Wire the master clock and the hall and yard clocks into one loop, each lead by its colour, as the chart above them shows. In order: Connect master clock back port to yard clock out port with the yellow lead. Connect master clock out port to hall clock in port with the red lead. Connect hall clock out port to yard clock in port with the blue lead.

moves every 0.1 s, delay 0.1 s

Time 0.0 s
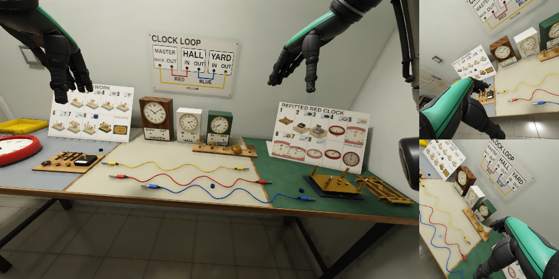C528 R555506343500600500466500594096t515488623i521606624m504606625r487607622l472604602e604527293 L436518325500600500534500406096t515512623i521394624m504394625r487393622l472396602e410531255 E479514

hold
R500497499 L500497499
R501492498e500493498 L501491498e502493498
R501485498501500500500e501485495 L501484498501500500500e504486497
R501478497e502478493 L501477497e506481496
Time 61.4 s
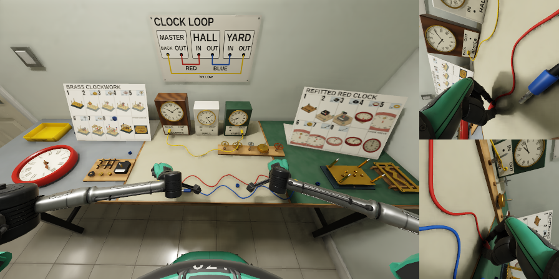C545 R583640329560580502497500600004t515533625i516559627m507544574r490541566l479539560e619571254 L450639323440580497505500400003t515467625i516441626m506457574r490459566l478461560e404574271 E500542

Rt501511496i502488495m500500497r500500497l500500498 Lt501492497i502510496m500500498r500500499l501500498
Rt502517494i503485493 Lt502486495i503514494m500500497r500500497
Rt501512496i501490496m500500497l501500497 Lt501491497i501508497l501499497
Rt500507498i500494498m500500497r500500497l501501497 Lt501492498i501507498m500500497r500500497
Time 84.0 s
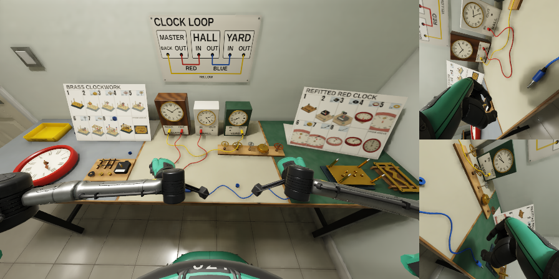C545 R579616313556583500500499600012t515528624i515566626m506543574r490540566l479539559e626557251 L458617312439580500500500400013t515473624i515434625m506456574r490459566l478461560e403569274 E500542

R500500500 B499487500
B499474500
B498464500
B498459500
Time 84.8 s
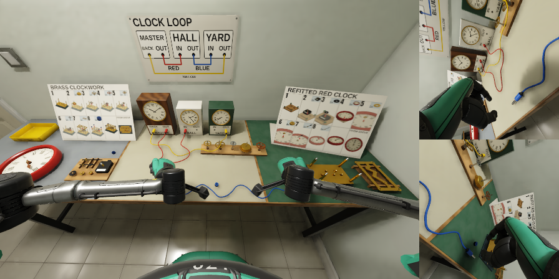C545 R579617313556583500500499600012t515528624i515566626m506543574r490540566l479539559e625557251 L458617312439579500500500400013t515473624i515434625m506456574r490459566l478461560e402569274 E500542

hold
hold
L498500500
hold
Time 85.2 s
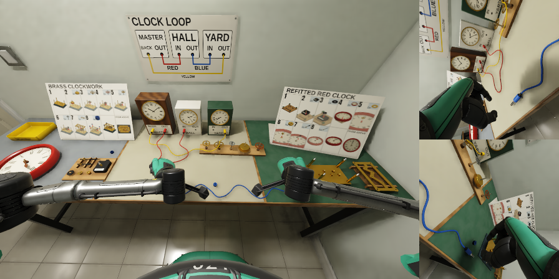C545 R579616313556583500500499600012t515528624i515566626m506543574r490540566l479539559e627556251 L458617312440580500500500400013t515473624i515434625m506456574r490459566l478461560e404569274 E500542

hold
R509508500 L501508501
R515517499500501500500 L500517502500501500500
R524526498 L501526504
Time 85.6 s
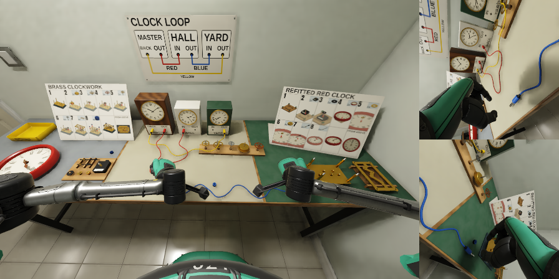C545 R582620313556583500501500600012t515528624i515566626m506543574r490540566l479539559e627556249 L458620313439579500499500400013t515473624i515434625m506456574r490459566l478461560e404570274 E500542

R529532498500501500500 L504530505500501500500
R523531499 L504528503500501500500
R512525500 L502520501
R503513500 L500511500
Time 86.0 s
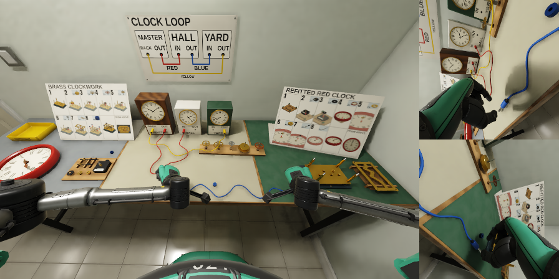C545 R591632313556583499502500600012t515528624i515566626m506543574r490540566l479539559e628555245 L459631314439579501498499400013t515473624i515434625m506456574r490459566l478461560e406574273 E500542

hold
hold
R500500500
hold
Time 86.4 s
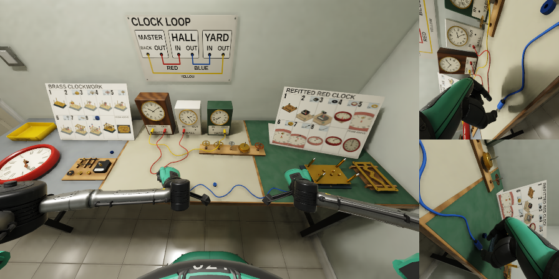C545 R591633313556583499502500600012t515528624i515566626m506543574r490540566l479539559e628556245 L459632314439579501498500400013t515473624i515434625m506456574r490459566l478461560e406575273 E500542

hold
hold
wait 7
R501504501500502500500 L499505501
R503509502 L498511502
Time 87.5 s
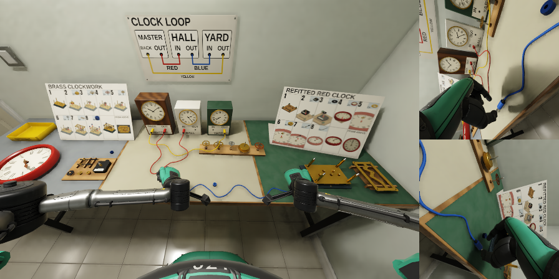C545 R591633313556583499502500600012t515528624i515566626m506543574r490540566l479539559e628556245 L459632314439579501498500400013t515473624i515434625m506456574r490459566l478461560e406575273 E500542

R502512501 L498514501e501501500
R500513499500501500500 L498514501
R499511499 L499511500
R500508499 L499508499
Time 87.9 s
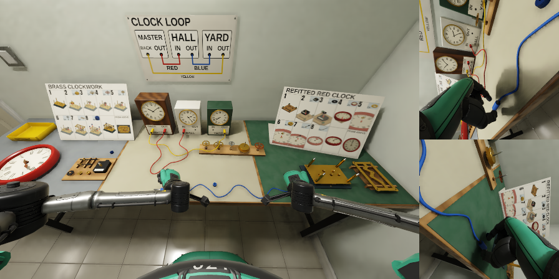C545 R592638313556583498505500600012t515528624i515566626m506543574r490540566l479539559e627559246 L458638315439579501498500400013t515473624i515434625m506456574r490459566l478461560e407576272 E500542

hold
L500501500
hold
Ri500499500
Lt500497500i500503500l500500499
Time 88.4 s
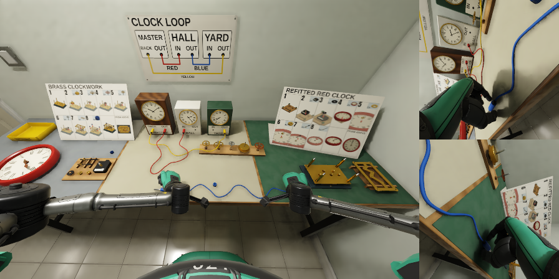C545 R592640313556583498505500600012t515528624i515566626m506543574r490540566l479539559e627559247 L458640315439579501498500400013t515473624i515434625m506456574r490459566l478461560e407576272 E500542

Lt500496499i500504499m500500497r500500498l501500498
Lr500500497l501500497
Lt500497499i500503499m500500497
Rt501500500i501498499 Lt500503501i500497501m500500502r500500502l500500501
L500500501r500500502
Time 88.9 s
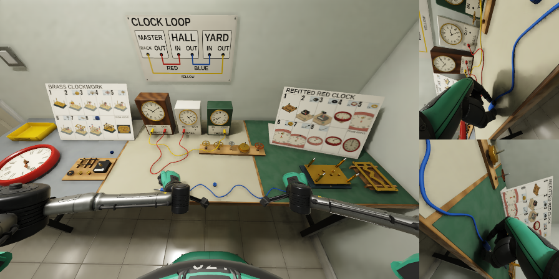C545 R592639313556583498505500600012t515528624i515566626m506543574r490540566l479539559e627559247 L458640315439579501498500400006t515469623i516438624m506456571r490460563l479461557e407576272 E500542

hold
Ri500499500 Lr500500501l500500501
Rt501503500i500498500m500500499 Li499498500m500500501
Rt501507499i501494499m500500497r500501498l500501498
Rt501512497i501490497r500500497l501500497 Lt500494500i500504500
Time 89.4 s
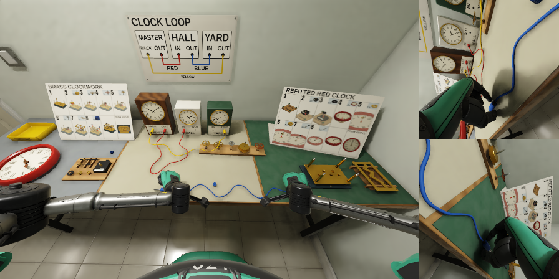C545 R592639313556583498504500600010t515529624i515565625m506543574r490540566l479539559e627559247 L459640315439579501498500400011t515472624i515435625m506457574r490460566l479461559e407576272 E500542

Rt502515496i502486496m500500497 Lt500495500
Rm500500497r500500497l501501497 Lt501494500
Rt501505499i501495499m500500497r500500497l501500497 Lt501495500i501506500
Rt501504499i501496499m500500497 Lt500495500
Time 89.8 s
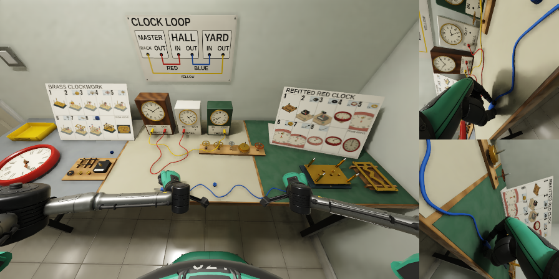C545 R592640313556583498505500600001t515535623i516559624m506543570r490540562l479539556e627559247 L458640315439579501498500400005t515467624i515438626m506457574r490460566l479461560e407576272 E500542

Rt500501500i500499500m500500497r500500497l500500498 Lt500495500i501506500
Rt500503499i500497499m500500497l500501498 Lt501496498i501505498
Rt500505498i500495498m500500497r500501497 Lt501491496i502511496m500500498r500500498l500499498
Rt500504499i500497499m500500497l500501498 Lt502485494i503516493m500500497r500500497l501500497
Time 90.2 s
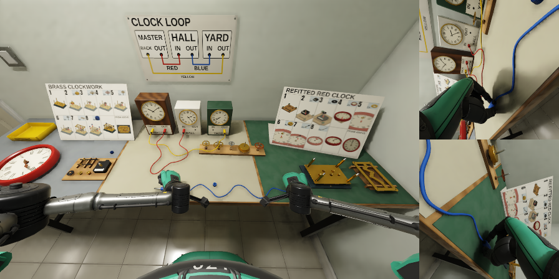C545 R592640313556583498505500600002t515534623i516560624m507544566r490540559l479540553e627559247 L459640315439579501498500400002t515465625i516440626m506456574r490460566l479461559e407576272 E500542

Rm500501498 L500500499t501489496i502511496
Rr499501499l500501499 L500500499t501488497i502512496m500500497r500500497l501499497
Rt501504499r499502500l500501500 Lt501490497i501510497m500500497r500500497l501500498
Lt501494498i501507498m500500497l500500498
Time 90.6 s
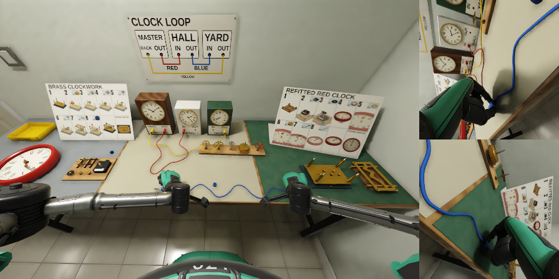C545 R592640313556583498505500600002t515535623i516560624m507544564r490541557l479541551e627559247 L459640315439579501498500400001t515465624i516441625m507456571r490460562l479460556e407576272 E500542

R501494500 L500495500m500500497r500500497l500500498
R502485500 L499485500m500500497l500500498
R500473501500499500500 L499473501m500500497r499499498l500499498
R498465500500497500500 L498464502500502500500
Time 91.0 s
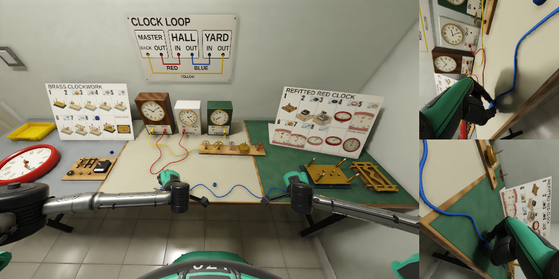C545 R592634313556583498504500600002t515535623i516560624m507544564r490542557l478541552e628556245 L458634315439579501498500400002t515465624i516441625m507456567r490460559l479460553e406574272 E500542

R495457502500495500500 L496457505500504500500m500499498r499499499l500499499e487480503
R492451505500494500500i500496499 L493452508500506500500r500499499l500499499e483475502
R484454512500491500500 L485456513500509500500t501492498
R473465519499487500500t500505499i501495499r500500499 L474467519500513500500t500493498m500500499r500499499
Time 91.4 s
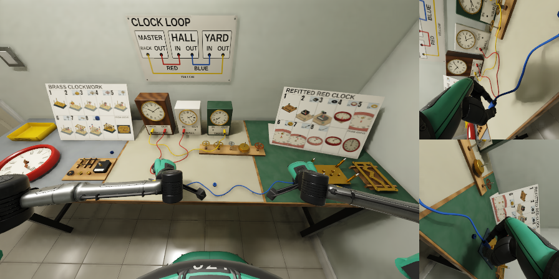C545 R590617314556583502497499600002t515535623i516560624m507544564r490542558l478541552e630549243 L456618318440580506491500400002t515465624i516441625m507455565r490459558l478459552e398565272 E500542

R463477525500484500500t500503499i501496499 L465479524500516500500t501492498r500499499
R459487528500483500500t500504499e489514527 L460489526500517500500t501491498i501509497m500500499
R458494529500483500500 L458494527500517500500t501489497i501511496m500500499r500499499
R458497529500483500500t500506499i500494499 L458497528500517500500t501488496i502512496
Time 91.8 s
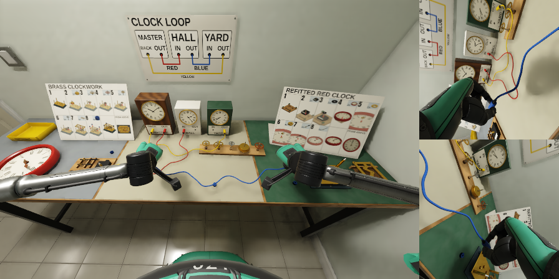C545 R575608325554583515474500597002t515535623i516560624m507544564r490542557l478542552e626554253 L442610328442579518469499405002t515465624i516441625m507455564r490458557l478459552e385552258 E500542

R457498529500483501500t501507498i501493498 L460498528500517499500t501486495i502514495m500500499l500499499
R455498530501483501500t501509497i501491497m500501499r500501499 L462499527500517499500t501485495i502515495
R456498530501482500500t501510497i502490496l500500499 L469499525500518499500r500500499
R459499527500481500500t501511496i502489496 L480500523500518499500i503515494
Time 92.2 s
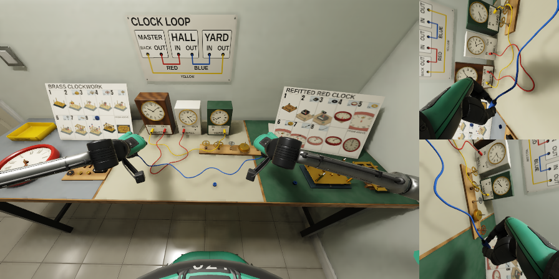C545 R556608338549583527451500587002t515535623i516559624m507545563r490543557l478542552e618561265 L426609340448580531447499415001t515464624i516441625m507455563r490457556l478458551e379544247 E500542

R465499522500481501500t501512496i502488496 L495501520501518499500
R471501515501481501500t501513496e492499511 L509502517501518500500
R474502510501481501500 L518502513500519500500
R474504509500481501500 L520502511500519500500
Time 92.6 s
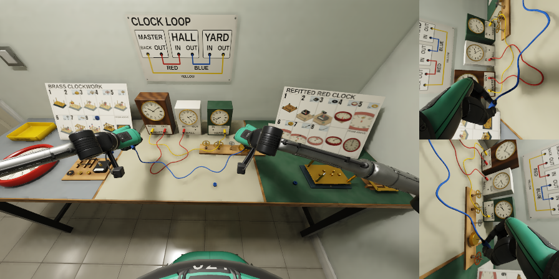C545 R541608347540583540430500571001t515536623i516559624m507545563r490543556l478542551e613561271 L426609348458580544427499432001t515465624i517442625m507455563r490457556l478458551e379544248 E500542

R472504509500481501500i502487495 L520502510500519499500
R472504510500481501500 L520502510500518499500
R473503512500481501500 L522501511501518500500
R476503513500482500500 L524502512501519500500e507499519
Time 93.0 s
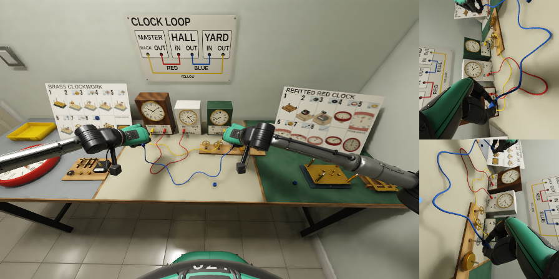C545 R529609352528583549413500549001t515536623i516559624m507545563r490543556l478542551e609562276 L435610353472580553411500454001t515465624i517442625m507455563r490457556l478458551e381545253 E500542

R478505514500482500500 L527503514500519500500e510500524
R480508516500481501500 L531505518500519500500e514501530
R482510520500481501500 L535508520500518500500e518506533
R484511525500482501500 L536507522500517500500e521511532
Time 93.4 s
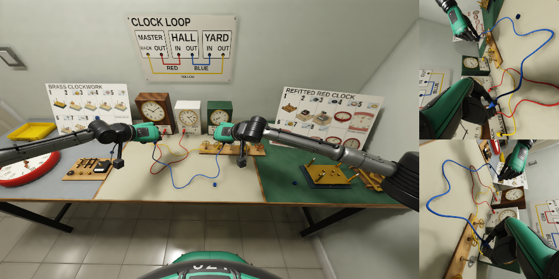C545 R519612359514583554403500524001t515536623i516559624m507545563r490543556l478542551e604560282 L447612360487580559402500480001t515465624i517442625m507455563r490457556l478458551e386546265 E500542

R487510531500486501500 L533508521500515500500t502487496i501512496
R492508535500490501500 L527509522500511499500t502486495i501513495
R497510534500493500500 L520510521500507500500t502485495i502514495
R499512531501495500500 L515510520500504500500
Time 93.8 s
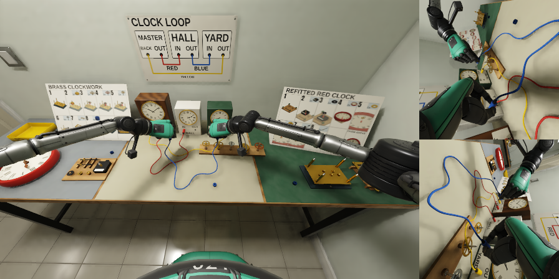C545 R514616372503583555400500506001t515536623i516559624m507545563r490543556l478542551e594559289 L460616369499580560400500498001t515464624i516442625m507455563r490457556l478458551e396552276 E500542

R499514524501497500500 L511510516501503500500
R498516517 L508510512t501490497i501510497
R498517511 L505508509t501491497i500508497
R499519507t501508498i501492498 L503508507500500500500t501494498i500506498
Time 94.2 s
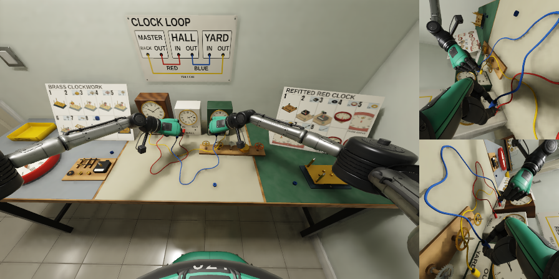C545 R513623381501583556400500502001t515536623i516559624m507545563r490543556l478542551e585563291 L465620376501580561400500502001t515464624i516441625m507455563r490457556l478458551e402557280 E500542

R497518505t501506498i501493498 L501507507m500500501r500500501l500501501
R491513505t501504499i501495499 L501507506
R490507503m500499501l500500501 L500505504l501501501
R494502501r500500501
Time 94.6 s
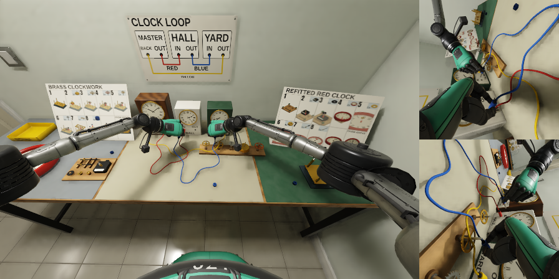C545 R510629384501583556400500502002t515535624i516559625m507545563r490543556l478542551e579566292 L465624379501580560400500502002t515465624i516441625m507455564r490457557l478459552e405559282 E500542

Rl501500501
hold
hold
hold
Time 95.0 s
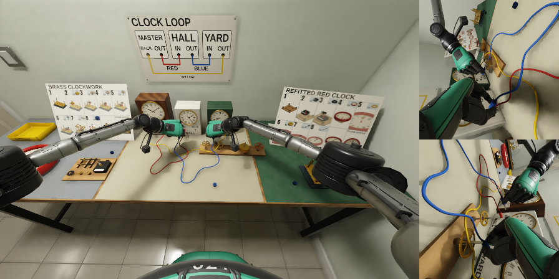C545 R510630384501583556400500502002t515535624i516559625m507544564r490543557l478542552e579566292 L466624379501580560400500502002t516465624i516441625m507455564r490457557l479459552e405559282 E500542

hold
R500499501
R500499503499501500500
R500499504
R499500505
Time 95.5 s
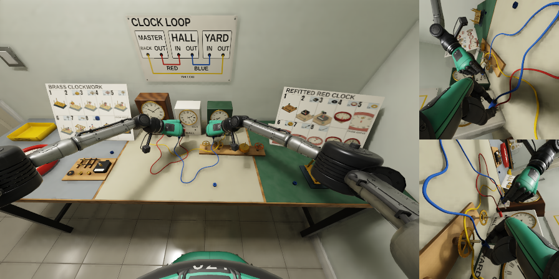C545 R510629385502583555400500503002t515535624i516559625m507544564r490543557l479542552e577566293 L466624379501580560400500502002t516465624i516441625m507455564r490457557l479459552e405559282 E500542

R499501506
R500501507
hold
hold
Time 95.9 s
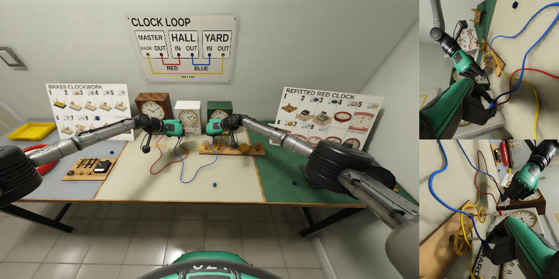C545 R510630387502583555400500503002t515535624i516559625m507544564r490543557l479542552e574566293 L466624379501580560400500502002t516465624i516441625m507455564r490457557l479459552e405559282 E500542

hold
R500499497
R500499494e509497500
R501499493
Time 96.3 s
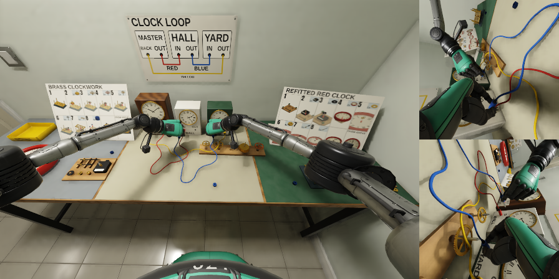C545 R510630386502583555400500503002t515535624i516559625m507544564r490543557l479542552e576566293 L466624379501580560400500502002t516465624i516441625m507455564r490457557l479459552e405559282 E500542

R501500494
hold
hold
L500500500
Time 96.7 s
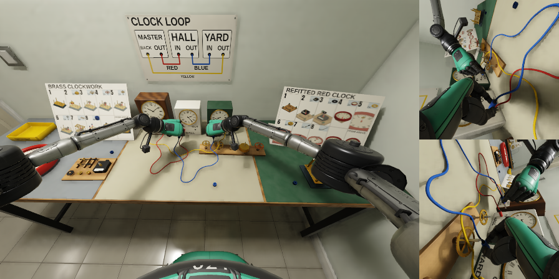C545 R510629385502583555400500503002t515535624i516559625m507544564r490543557l479542552e578565293 L466623379501580560400500502002t516465624i516441625m507455564r490457557l479459552e405559282 E500542

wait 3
R499499500
R498498500
R499498502
R500499504
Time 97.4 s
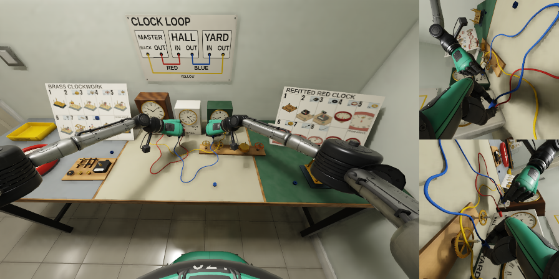C545 R509629385502583555400500503002t515535624i516559625m507544564r490543557l479542552e577565293 L466624379501580560400500502002t516465624i516441625m507455564r490457557l479459552e405559282 E500542

R501499505
R501499505
R500499503
hold
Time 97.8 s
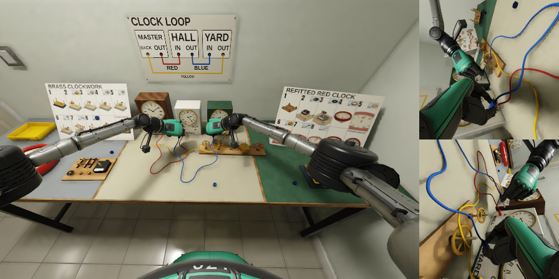C545 R510629387502583555400500503002t515535624i516559625m507544564r490543557l479542552e575565294 L466624379501580560400500502002t516465624i516441625m507455564r490457557l479459552e405559282 E500542

R500500500
hold
hold
hold
R500500504
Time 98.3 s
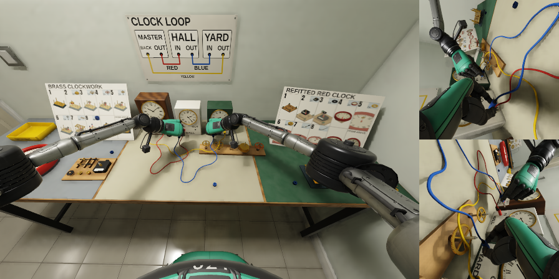C545 R510629387502583555400500503002t515535624i516559625m507544564r490543557l479542552e575565294 L466624379501580560400500502002t516465624i516441625m507455564r490457557l479459552e405559282 E500542

R500500508 Lt500494498i501507498
R500500509
R500500507t501504499i500496499
Rt499501500i500499500
